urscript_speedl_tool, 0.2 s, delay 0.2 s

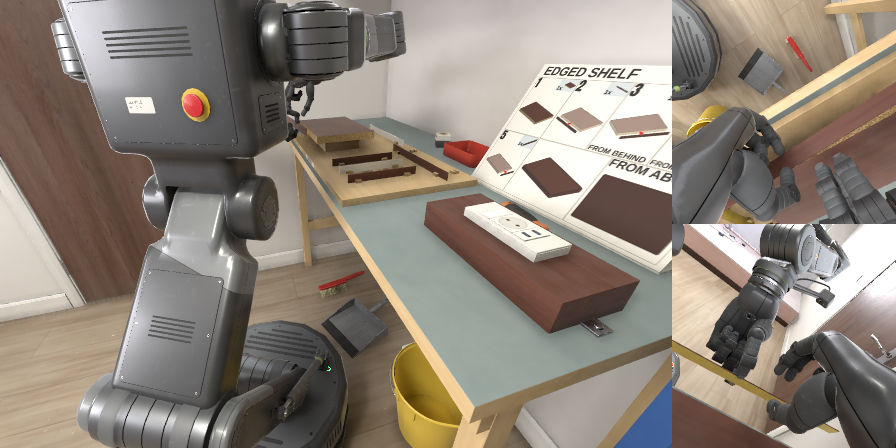R -137 159 1073, -26 96 -8, -92 -27 -28, 30, tips 15 25 124, 24 69 125, 6 69 125, -10 40 66, -21 39 60. L -126 204 1027, 87 24 43, 24 -97 5, 8, tips 18 -30 107, 18 -62 108, 6 -45 63, -10 -43 56, -22 -41 51. Base. Camera 1147, -1 49 87, 100 3 0

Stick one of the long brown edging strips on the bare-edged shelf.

speedl(in_tool([0.005, -0.001, 0.048, 0.05, 0.00, -0.07]), a=5) # right
rq_move(201) # right
set_thumb([-0.003, 0.001, 0.003]) # right
set_index([0.004, -0.006, -0.001]) # right
set_middle([0.000, -0.006, -0.001]) # right
set_ring([0.000, 0.000, 0.003]) # right
set_little([0.000, 0.000, 0.003]) # right
speedl(in_tool([0.000, 0.000, 0.000, 0.00, 0.00, 0.00]), a=5) # left
rq_move(255) # left
set_thumb([0.000, 0.000, 0.000]) # left
set_index([0.000, 0.000, 0.000]) # left
set_middle([0.000, 0.000, 0.000]) # left
set_ring([0.000, 0.000, 0.000]) # left
set_little([0.000, 0.000, 0.000]) # left
set_base([0.000, 0.000, 0.00])
